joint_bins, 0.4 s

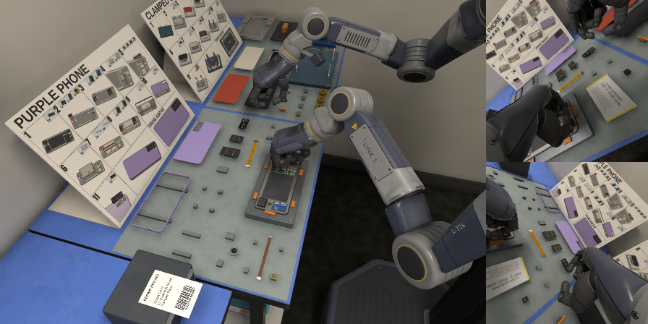R joints 56 42 -64 91 51 -73 -19, 531 -228 68, 0 0 -100, 84 55 0, 9, tips 17 30 107, 18 65 108, 7 43 74, -10 40 66, -21 39 60. L joints -38 21 -12 90 -24 -85 47, 441 -68 24, 0 0 -100, -100 0 0, 0, tips 17 -40 107, 19 -52 108, 6 -43 74, -10 -40 66, -22 -39 60. Torso joints 580. Base. Camera 346 537 636, 23 -67 -71, -95 -30 -3

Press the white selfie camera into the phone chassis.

128 128 128 128 128 128 128 25 128 128 128 128 128 128 128 128 128 128 128 128 128 128 128 128 126 128 124 127 133 130 0 129 128 126 129 131 126 128 128 125 128 128 124 128 128 125 128 128 128 128
